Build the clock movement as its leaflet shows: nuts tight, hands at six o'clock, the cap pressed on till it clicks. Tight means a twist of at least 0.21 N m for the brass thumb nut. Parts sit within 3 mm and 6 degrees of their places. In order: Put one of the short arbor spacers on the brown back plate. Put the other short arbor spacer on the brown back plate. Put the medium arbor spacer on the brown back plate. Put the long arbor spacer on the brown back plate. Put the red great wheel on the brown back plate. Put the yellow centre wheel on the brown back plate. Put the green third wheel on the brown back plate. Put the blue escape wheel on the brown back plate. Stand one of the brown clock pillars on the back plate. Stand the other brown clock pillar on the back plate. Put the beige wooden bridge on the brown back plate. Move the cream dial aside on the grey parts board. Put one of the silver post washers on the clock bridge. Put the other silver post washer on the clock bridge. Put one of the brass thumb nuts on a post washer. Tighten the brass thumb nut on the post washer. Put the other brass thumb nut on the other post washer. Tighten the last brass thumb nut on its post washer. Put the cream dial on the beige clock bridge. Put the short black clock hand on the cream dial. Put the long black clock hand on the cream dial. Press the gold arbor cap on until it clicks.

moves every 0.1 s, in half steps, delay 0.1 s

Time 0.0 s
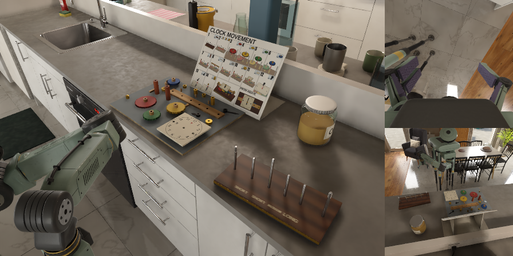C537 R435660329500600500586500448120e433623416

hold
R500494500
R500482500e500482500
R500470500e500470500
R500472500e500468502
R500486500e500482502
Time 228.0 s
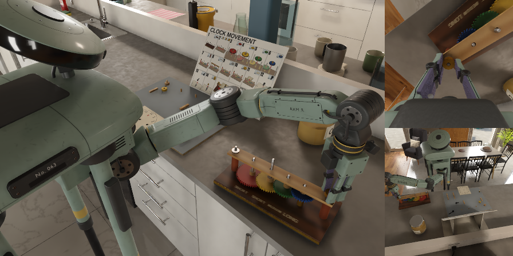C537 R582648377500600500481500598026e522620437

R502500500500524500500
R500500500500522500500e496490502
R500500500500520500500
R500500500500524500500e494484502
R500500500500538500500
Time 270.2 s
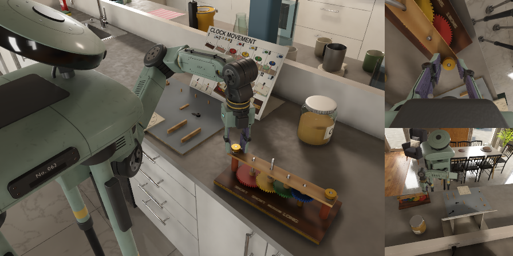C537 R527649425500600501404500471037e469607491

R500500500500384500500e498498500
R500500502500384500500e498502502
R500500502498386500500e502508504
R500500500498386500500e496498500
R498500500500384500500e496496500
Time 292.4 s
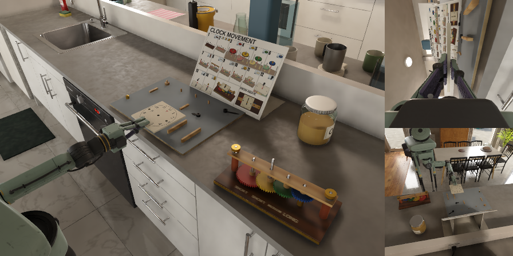C537 R447660475575500566500600501006e335665372

B502515466
B504522451
B505527441
B505528437
B504527438
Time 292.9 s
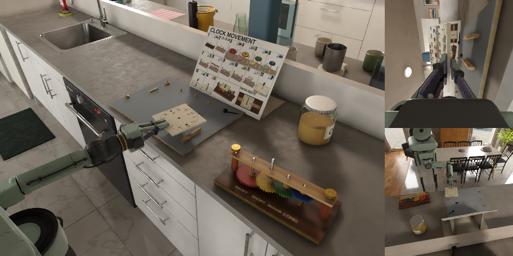C537 R469660470585500553500600500006e341665384

B504523447
B503517461
B502510477
hold
hold
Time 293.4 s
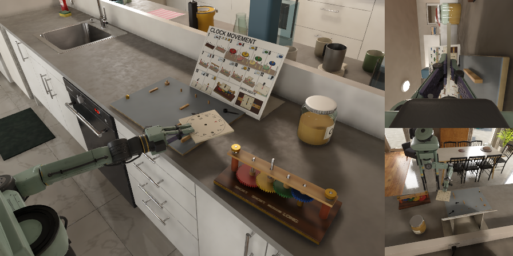C537 R489660461592500540500600500006e351665397

hold
hold
hold
R500476496500498500500
R504452490500494500500
R522436470500492500500
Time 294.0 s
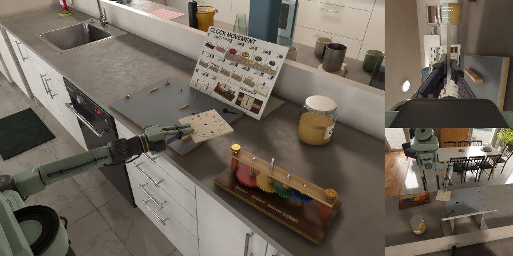C537 R489659461591500541500600500006e351665397

R540436448500488498500
R551446428500486498500
R555456418500486498500
R557468415502486498500
R561476415502486500500
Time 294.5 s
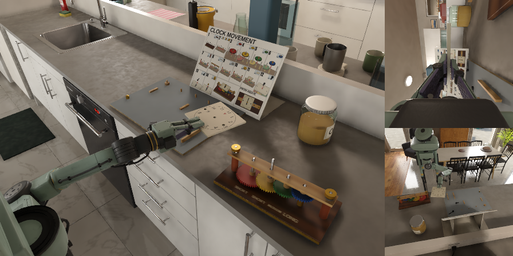C537 R499644447587500550500600500006e363679403

R563482417500486500500
R565484415500488498500e616504547
R567486411500488498500e628492545
R567488411500486500500e640480541
R567488413500486500500e652472533
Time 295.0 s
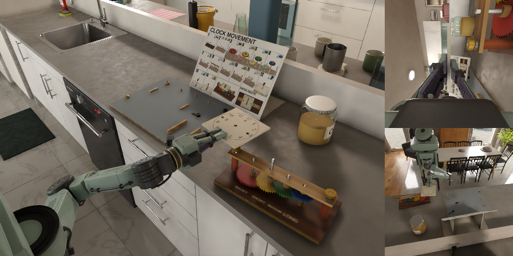C537 R515639424580500561500600500006e393683415

R567490415500486500500e654466519
R565492417500488500500e652464503
R561494419502488500500e644464489
R555502424502488500500e628470479
R545510438500490500500e600480475
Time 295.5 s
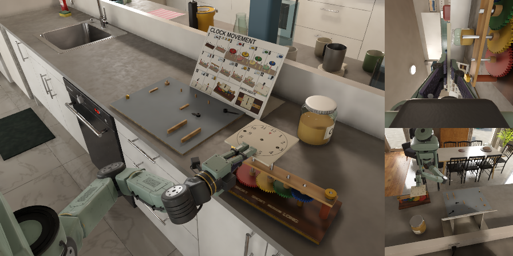C537 R532636401571500570500600500006e433675418

R528524460500492500500
R514536480500494500500
R504530494
R500518498500498500500
R500504498
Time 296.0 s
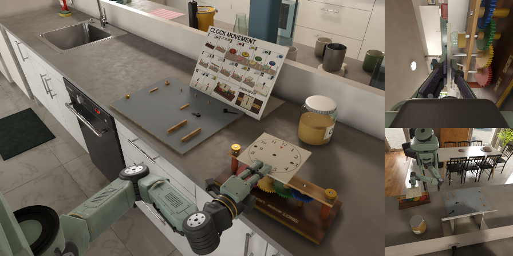C537 R539643392566500575500600500006e448674414

R500492498
R500490498
R500494498
hold
R498500500
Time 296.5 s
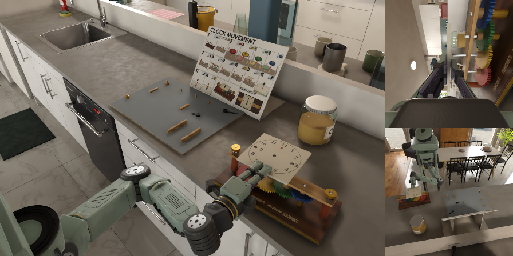C537 R539642391566500575500600500006e449674413

hold
hold
hold
R500504500
R498508498
R498510498
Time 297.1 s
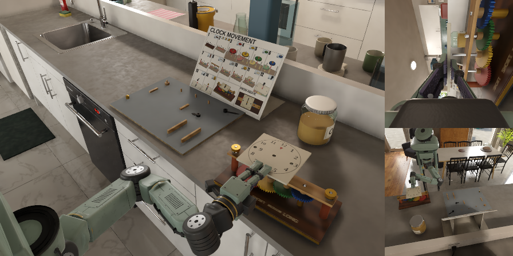C537 R539642391566500575500600500006e449674413

R498510500
R500510500
R500510500
R502512498
R502510498
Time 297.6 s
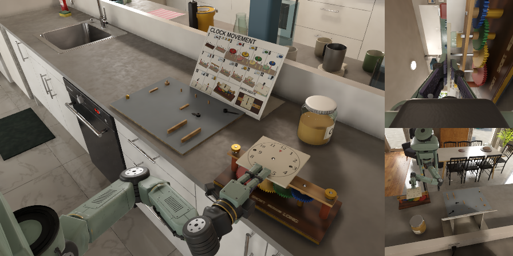C537 R539645391566500575500600500006e448676413

R502510500
R500512502
R500512500
R500510498
R500510498
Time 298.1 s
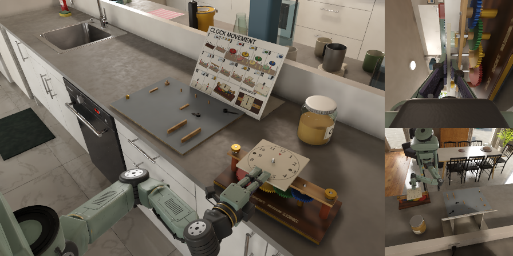C537 R539648391566500575500600500006e447677413

R500512500
R500512500
R500510502
R500510502
R498510502
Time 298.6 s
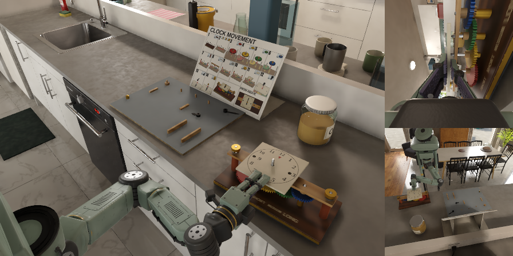C537 R539651391566500575500600500006e446679413

R498508500
R500504500
hold
hold
R500504500
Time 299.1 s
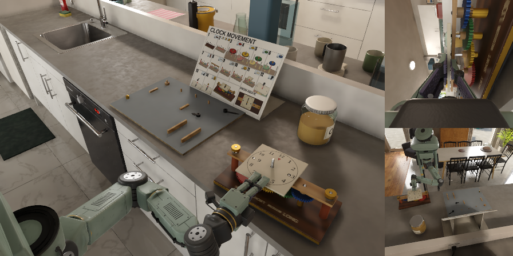C537 R539653391566500575500600500006e445680413

R500508500500500500514e494498504
R500508500500500500512
hold
hold
hold
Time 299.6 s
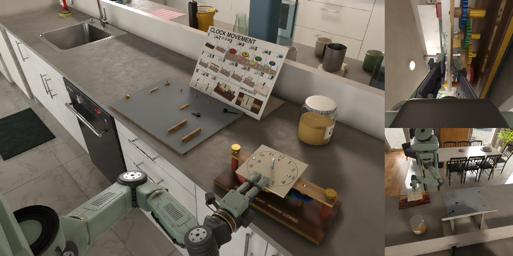C537 R539654391566500575500600500018e445680413

hold
R486498486
R474498474500500500514
R472500468494498506500
R476498468486496510500e540546458
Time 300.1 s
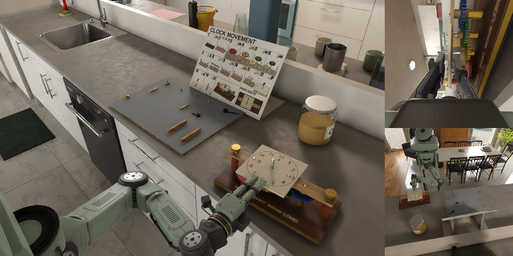C537 R535654388566501575500600499019e445680413

R478496470484494512500e549610414
R482500480482492514500e553642374
R486502488482492514500e555632348
R488504494484490514500e551600346
R488504494484490514500e551572344
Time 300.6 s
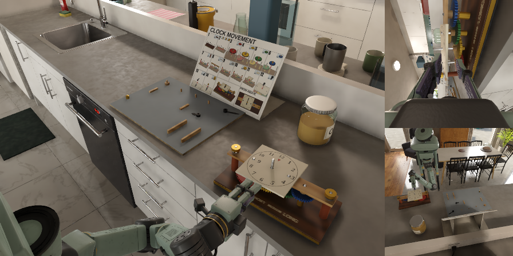C537 R531654382561521577488598482032e458705388

R488504494484492514500e549546350
R490506494486492514500e545526360
R490504494486490512500e541508370
R490502492484490512500e539494376
R490502492484492512500e537482386
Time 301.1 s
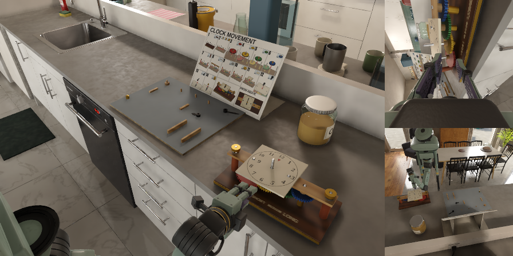C537 R528655380552541575478591466032e471716351

R488502490480490514500e541468378
R484500490474488516500e547446370
R482502488470488520500e547426368
R478502486464486522500e545404372
R474502484458482524500e543384380
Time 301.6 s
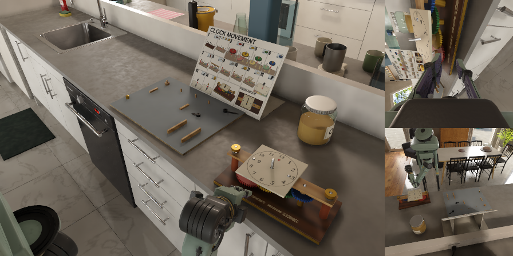C537 R523655378538564567469577444032e482704319

R470502484454482524500e539366394
R466502486452484524500e531358414
R468502490452484522500e525356438
R470500492452482520500e520354460
R474498494456484516500e514366482
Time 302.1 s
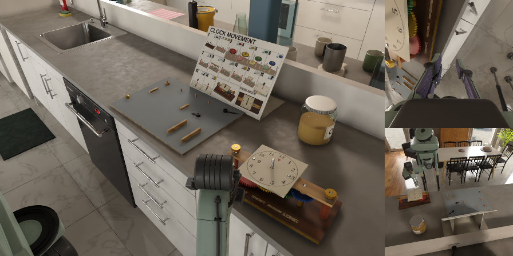C537 R515656374514592536468539413032e492670294

R476498494458486514500e508372494
R478500496464488512500e506396504
R480500498472492508500e502422510
R486500500482494506500e500444508
R492500500488496504500e498460504
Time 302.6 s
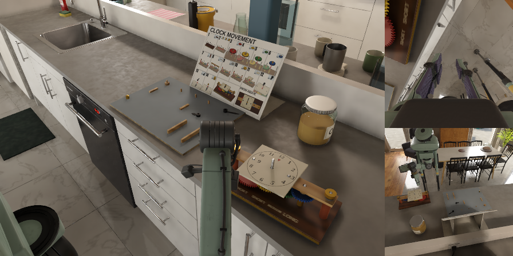C537 R509656373501600504476504403032e494640293

Re498478502
R500500500498498500500
hold
hold
hold
B503502502
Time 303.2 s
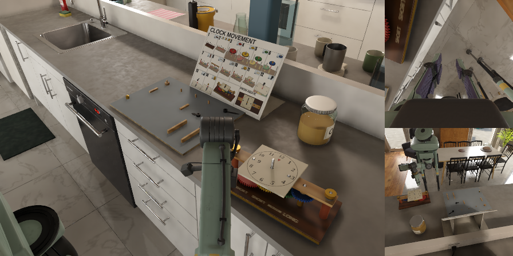C537 R509656373500600500477500403032e493635293

B510506505
B519512510
B528518514
B535523518
B542527522
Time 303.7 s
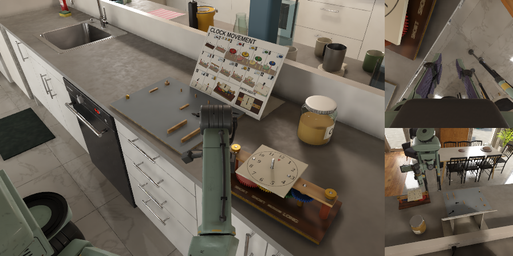C537 R509656388500600501481501402032e496635305

B547531525
B552535528
B555537529
B558538530
B559539531
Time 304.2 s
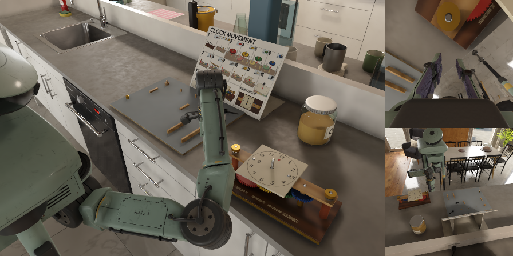C537 R507656432500600500490500400032e502635346

B557538530
B555537529
B552535527
B548532526
B542527522
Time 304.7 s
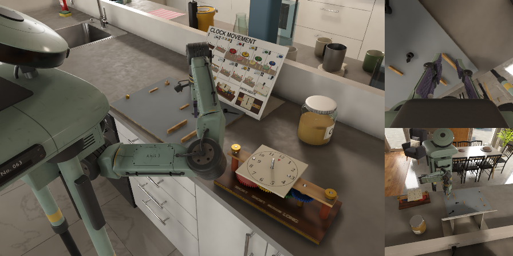C537 R499656481500600500501500400032e504635396

B536523519
B529519515
B521514511
B512508507
hold
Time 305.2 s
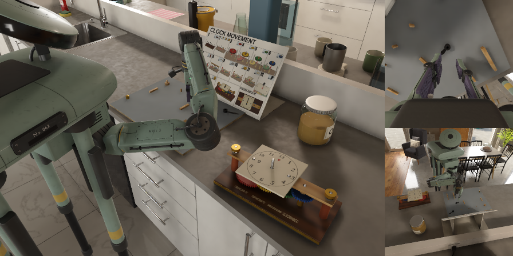C537 R493657507500600500507500400032e502635425

hold
R502500498500506500500e498490494 B500500500
R504502500500514500500e494478488
R508506500500526500500e490466480
R510508498500534500500e486456474
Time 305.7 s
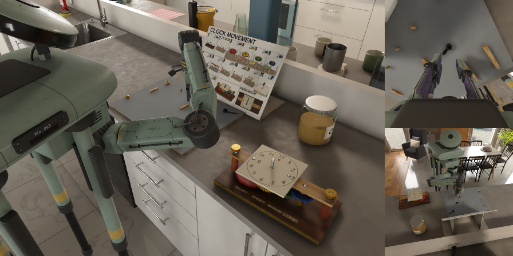C537 R493657508500600500500500400032e501633426

R512510498500536500500e480444472
R510512500500536500500e478440472
R512514498502538500500e482456478
R512512498502538500500e490480486
R510512500500536500500e496492494
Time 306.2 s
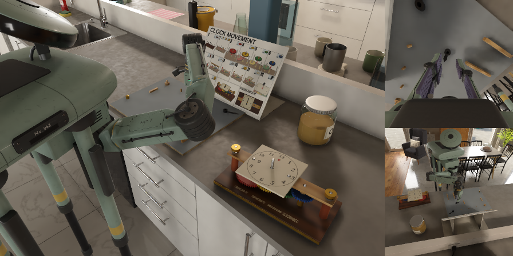C537 R496660507500600500467500406032e497620420

R510512502500536500500
R508512500500530500500
R506514500500522500500
R502516502502512500500
R498518502
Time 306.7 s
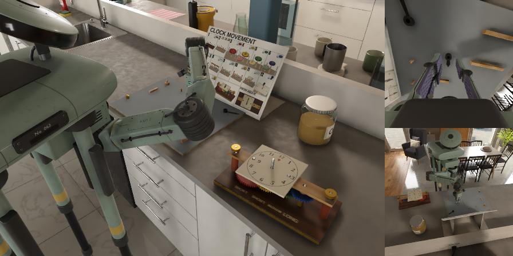C537 R498664508500600500443500418032e496618419

R498512500
R500506500
R500502500
hold
hold
R500510500
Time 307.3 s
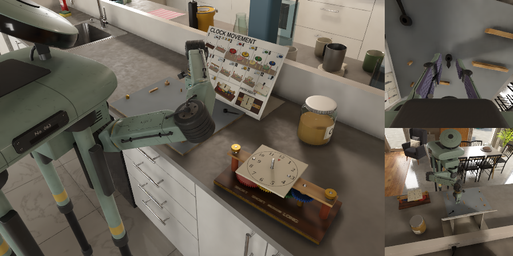C537 R498666508500600501443500418032e496620418

R500518498498500500500
R502522498
R502520500
R500516500
R500510500
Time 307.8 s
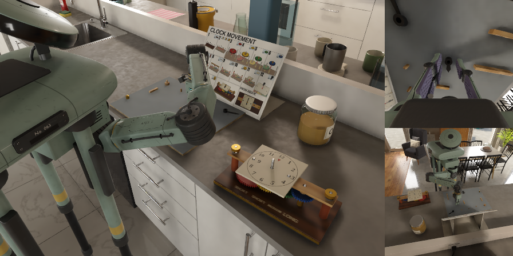C537 R498670508500600500443500418032e497622418

hold
hold
R500500500500500500476
hold
hold
hold
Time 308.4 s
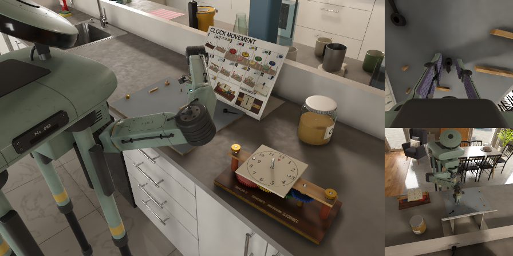C537 R498671508500600500443500418028e497622418

hold
hold
hold
hold
hold
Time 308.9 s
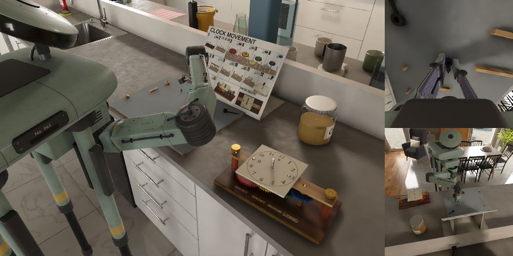C537 R498671508500600500443500418016e497623418

hold
R500484500
R500466500500496500500e494480500
R506448494500478500500e492478498
R512440486500456500500
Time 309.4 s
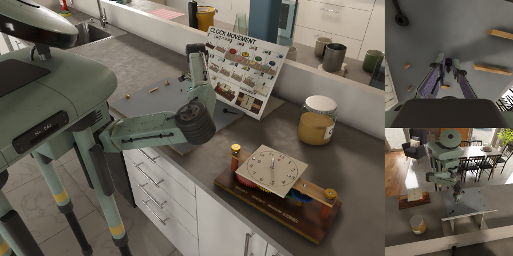C537 R498668508500600500444500417015e497621418

R518438474500444500500
R522438466500440500500e494494484
R526440462498438500500e482470478
R530442462498438500500e482470482
R530446468498444500500e492486490
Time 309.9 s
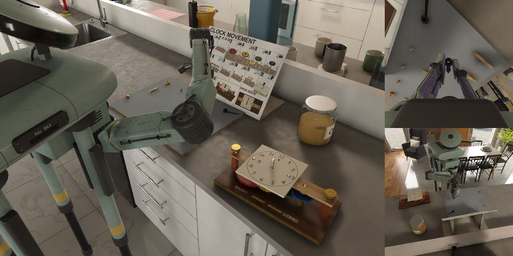C537 R504651500500600500489500401015e494617415

R528454472500452500500e492484492
R520466482500468498500e488476492
R512476488498480498500e486476494
R506490494498490500500e494486498
hold
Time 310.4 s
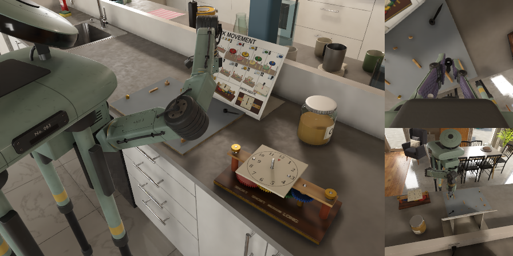C537 R509640494501600500526500404015e491612412

R500500500
hold
hold
Re508516502
Re514528506
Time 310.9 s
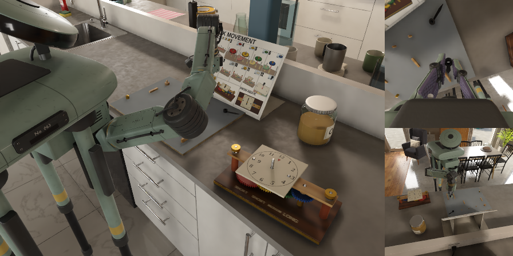C537 R510640494500600499528499404015e491611412

hold
hold
hold
B499499498
B495493488
